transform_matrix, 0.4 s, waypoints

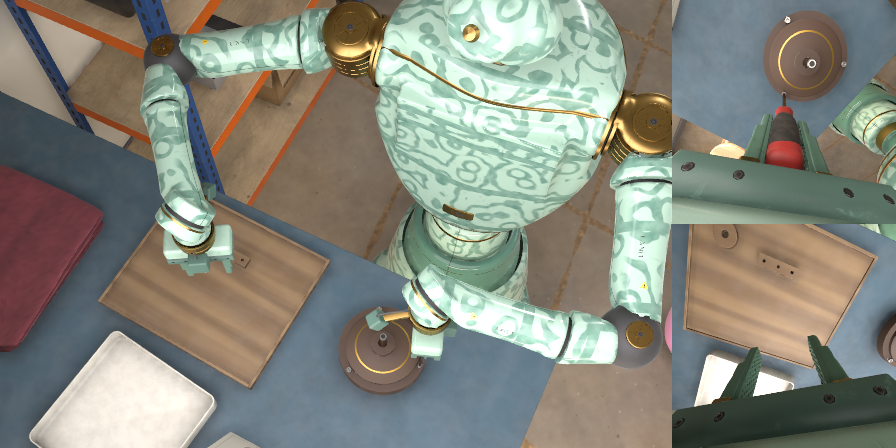R 433 -369 189, 0 0 -100, -45 89 0, 58. L 413 33 190, 0 0 -100, -96 -29 0, 29. Base. Camera 855 114 1545, -39 -20 -90, -40 92 -4
right matrix: -0.891 -0.454 0.001 0.433 -0.454 0.891 0.003 -0.369 -0.003 0.002 -1.000 0.189; gripper: 0.058
left matrix: 0.285 -0.958 0.000 0.413 -0.958 -0.285 0.003 0.033 -0.003 -0.001 -1.000 0.190; gripper: 0.029
base: 0.000 0.000 0.000

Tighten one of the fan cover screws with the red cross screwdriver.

right matrix: -0.891 -0.454 0.002 0.433 -0.454 0.891 0.003 -0.369 -0.003 0.002 -1.000 0.189
left matrix: 0.831 -0.556 -0.002 0.412 -0.556 -0.831 0.003 0.031 -0.003 -0.001 -1.000 0.196; gripper: 0.019
